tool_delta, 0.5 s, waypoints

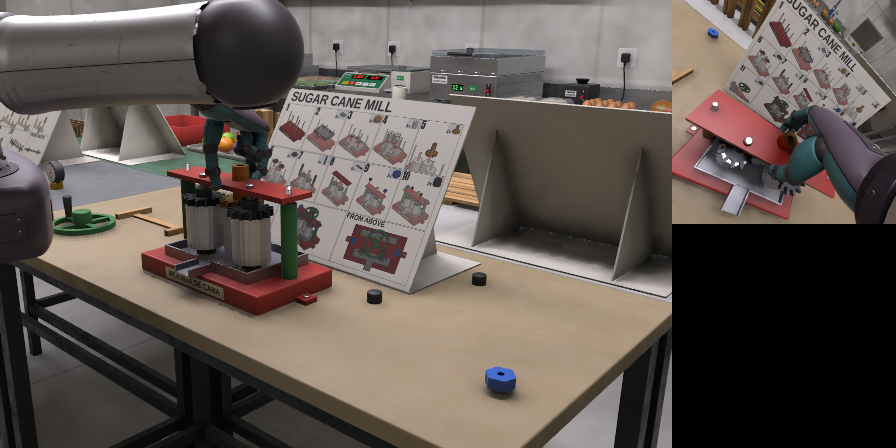R -153 231 1048, -2 100 0, 67 1 74, 53, tips 14 12 124, 24 80 125, 6 80 125, -10 42 56, -22 41 51. Base. Camera 391, 0 28 96, 100 -1 0

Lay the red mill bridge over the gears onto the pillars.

R500500507500500500509t500494500i500506500m500506500r500499500l501499501 B500500500
